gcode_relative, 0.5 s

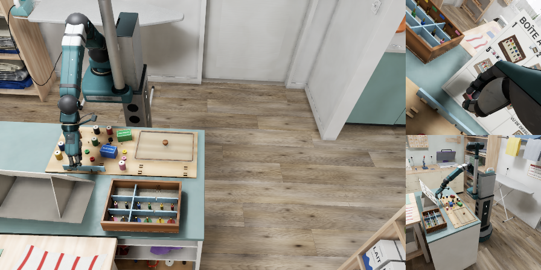R 28 648 108, 0 0 -100, -3 100 0, 13, tips 15 33 124, 21 61 125, 4 61 125. Base. Camera -413 1434 1133, -5 -68 -73, -100 1 6

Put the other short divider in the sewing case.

G91 G1 X1.9 Y-15.6 Z-26.0
M100 (base) -0.1 0.0 -0.1
